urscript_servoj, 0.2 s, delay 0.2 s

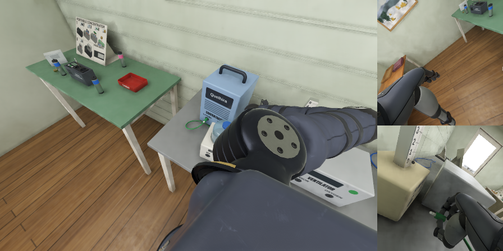R joints 107 131 -139 97 49 -106 166, -51 -630 49, -28 -11 -95, -96 8 27, 2, tips 17 34 105, 19 58 108, 7 45 63, -10 42 56, -22 41 51. L joints 72 52 -36 134 70 -114 62, 430 218 398, 0 0 -100, -100 0 0, 96, tips 15 12 123, 21 -106 124, 4 -106 125, -13 -107 122, -28 -104 102. Torso joints 758. Base. Head -58 50. Camera 91 -66 665, 34 -55 -77, -85 -53 0
servoj([1.8757, 2.2893, -2.4345, 1.6934, 0.8638, -1.8432, 2.9045]) # right
rq_move(250) # right
set_thumb([0.017, 0.034, 0.105]) # right
set_index([0.019, 0.058, 0.108]) # right
set_middle([0.007, 0.045, 0.063]) # right
set_ring([-0.010, 0.042, 0.056]) # right
set_little([-0.022, 0.041, 0.051]) # right
servoj([1.2503, 0.9030, -0.6290, 2.3330, 1.2200, -1.9923, 1.0826]) # left
rq_move(0) # left
set_thumb([0.015, 0.012, 0.123]) # left
set_index([0.021, -0.106, 0.124]) # left
set_middle([0.004, -0.106, 0.125]) # left
set_ring([-0.013, -0.107, 0.122]) # left
set_little([-0.028, -0.104, 0.102]) # left
set_torso([0.758])
set_base([0.000, 0.000, 0.0000])
set_head([-1.0110, 0.8718])

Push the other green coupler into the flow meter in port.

servoj([1.8947, 2.2741, -2.4596, 1.6406, 0.8662, -1.8275, 2.8871]) # right
rq_move(255) # right
set_thumb([0.018, 0.044, 0.101]) # right
set_index([0.020, 0.048, 0.102]) # right
set_little([-0.021, 0.041, 0.051]) # right
set_head([-1.0085, 0.8712])
